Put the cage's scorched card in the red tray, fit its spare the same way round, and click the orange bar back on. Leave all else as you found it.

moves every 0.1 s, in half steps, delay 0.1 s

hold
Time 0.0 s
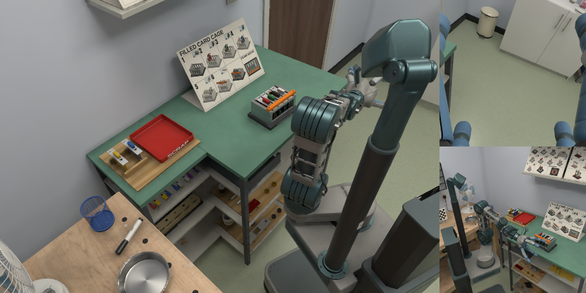C546 R625686495561529573562539432160t500407658i593500658m500593658r407500658e548631397

Ri503500499r497500499
Ri511500495r489500495
Ri518500490r482500490
Ri521500487r479500487
hold
Ri512500491r488500491
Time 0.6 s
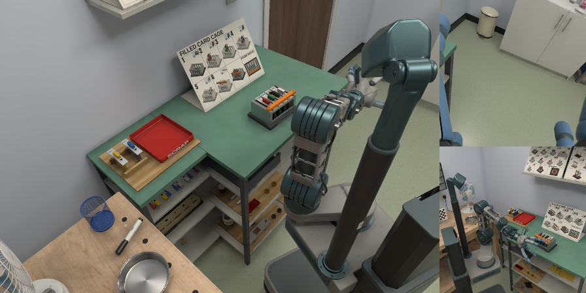C546 R625686495561529573562539432160t500407658i612500647m500593658r388500647e548631397

Ri509500493r491500493
hold
Ri504500496r496500496
R500494500
R500482500i501500499r499500499e500482500
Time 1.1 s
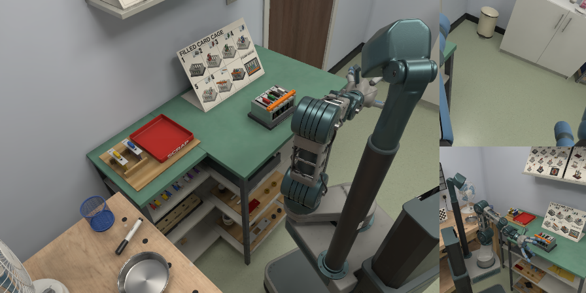C546 R625686495561529573562539432160t500407658i623500639m500593658r377500639e548631397

R500466500e502464501
R502452501e498454499
R500448500e498456496
R500450500e498456496
R500454500e498458499
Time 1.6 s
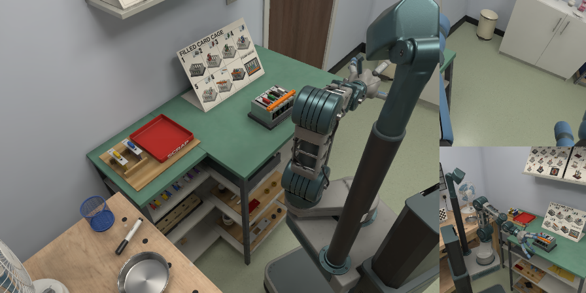C546 R625675495561529573562539432160t500407658i624500638m500593658r376500638e547623396

R502460501e499458502
R500464500e502458501
R500472500e504458505
hold
hold
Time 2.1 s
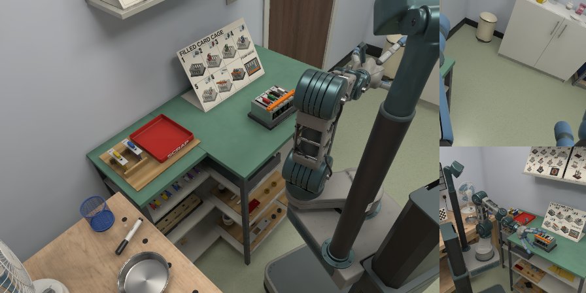C546 R625665495561529573562539432160t500407658i624500638m500593658r376500638e547612397

hold
hold
hold
B500500502
B501500511
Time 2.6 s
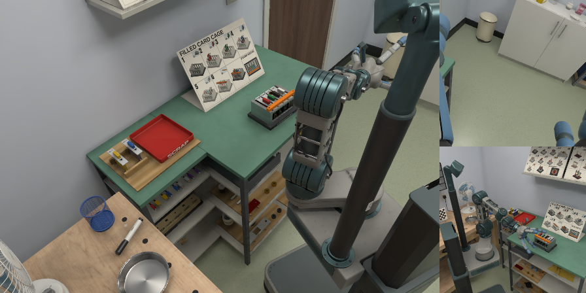C546 R625666495561529573562539432160t500407658i624500638m500593658r376500638e548611397

B502500528
B504500545
R498498499 B505500557
R497500500 B505500563
B505500563
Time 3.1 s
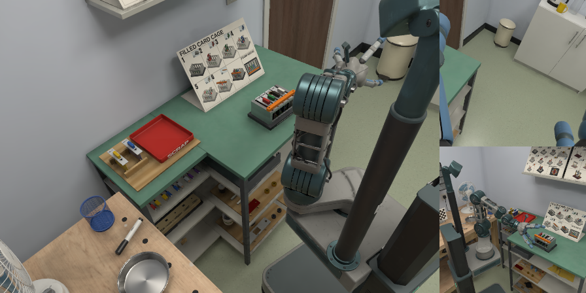C546 R607666500550529582572539442160t500407658i624500638m500593658r376500638e546611392

B505500556
B504500544
B503500528
B502500511
R502500501 B510500503
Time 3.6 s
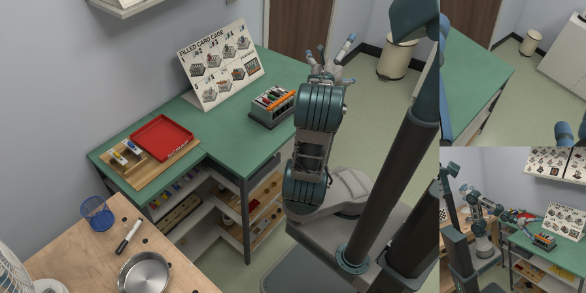C546 R586666502536529589580539455160t500407658i624500638m500593658r376500638e544611385

B525500503
B539500508
R497502505 B549500511
B553501512
B551501512
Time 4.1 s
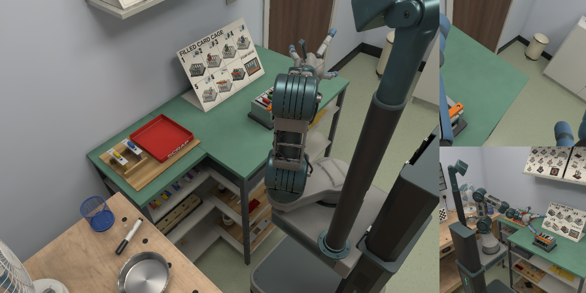C546 R572666515534529590581539457160t500407658i624500638m500593658r376500638e533611395

B543500509
B530500505
B515500503
hold
R502498497
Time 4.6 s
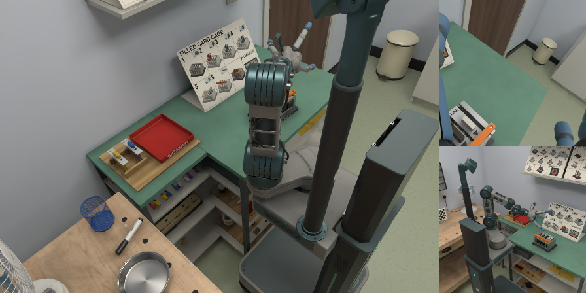C546 R556666527531529590582539459160t500407658i624500638m500593658r376500638e519611408

hold
hold
R497502500496498495500t500509500m500491500 B500500500
R494506498491496491500t500512500m500488500
R494514498483492483500t500511500m500489500
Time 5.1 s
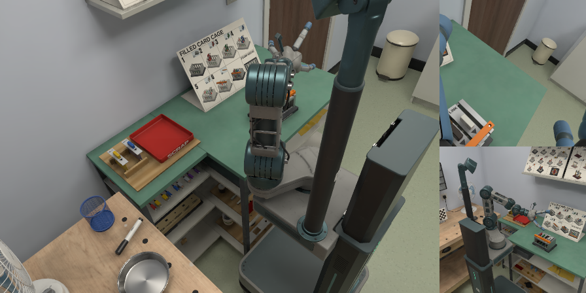C546 R556666527531530590584536459157t500412658i624500638m500589658r376500638e519611407

R494520498474488474500t500511499m500490499
R496524499468484470500t500511500m500489500
R494524501464480467500t500511500m500489500
R497522500464478467500t500512500m500489500
R497520500464476467500t500511500m500489500
